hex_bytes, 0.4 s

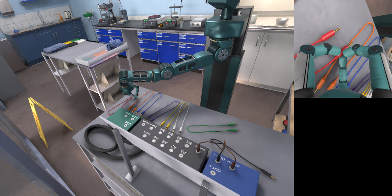R -161 652 901, 42 86 30, 88 -30 -36, 9, tips 0 -15 137, 8 5 134, -12 7 137. Base. Camera 1503, -7 60 79, 99 12 0

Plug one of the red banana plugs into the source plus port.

80D80B7EB800800800FFF800800800800800800800800800800800800
